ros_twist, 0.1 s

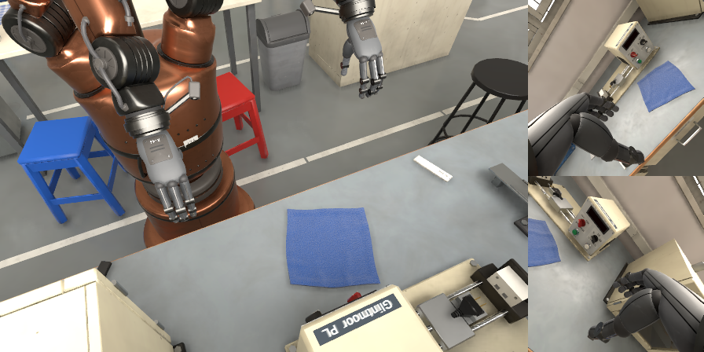R 533 0 238, 0 0 -100, 100 0 0, 69, tips 13 -2 104, 18 79 105, 3 81 105, -11 81 102. L 423 392 270, 0 0 -100, -100 4 0, 69, tips 13 2 104, 18 -79 105, 3 -80 105, -11 -81 102. Camera 881 20 670, -59 21 -78, 38 92 -4

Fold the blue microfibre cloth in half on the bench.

right_twist: {linear: {x: -0.012, y: 0.155, z: -0.114}, angular: {x: 0.00, y: 0.00, z: 0.00}}
right_gripper: {position: 0.049}
right_thumb: {thumb_x: 0.000, thumb_y: 0.037, thumb_z: -0.005}
right_index: {index_x: 0.000, index_y: -0.046, index_z: -0.006}
right_middle: {middle_x: 0.000, middle_y: -0.061, middle_z: 0.000}
right_ring: {ring_x: 0.000, ring_y: -0.062, ring_z: -0.001}
left_twist: {linear: {x: 0.109, y: -0.025, z: -0.141}, angular: {x: 0.03, y: -0.06, z: -0.49}}
left_gripper: {position: 0.049}
left_thumb: {thumb_x: 0.000, thumb_y: -0.033, thumb_z: -0.005}
left_index: {index_x: 0.000, index_y: 0.046, index_z: -0.006}
left_middle: {middle_x: 0.000, middle_y: 0.061, middle_z: 0.000}
left_ring: {ring_x: 0.000, ring_y: 0.062, ring_z: -0.001}
